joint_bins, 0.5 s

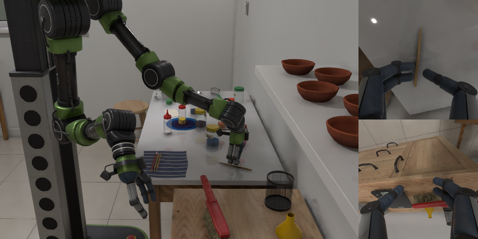R joints 45 -14 130 -19 -71 -126, 352 -502 140, 37 -8 -92, 5 100 -7, 59, tips 0 -39 145, 12 38 147, -12 38 147. L joints -31 42 38 -40 -87 -78, 631 -26 24, 0 0 -100, 39 92 0, 15, tips 0 17 129, 12 -15 130, -12 -15 130. Torso joints 618. Base. Camera 507 -1347 728, -7 93 -37, 100 7 -1

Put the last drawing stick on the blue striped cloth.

128 128 128 128 128 128 119 128 128 128 128 128 128 128 128 128 127 132 113 128 136 136 27 128 128 127 128 128 128 128 127 129 128 128 128 128
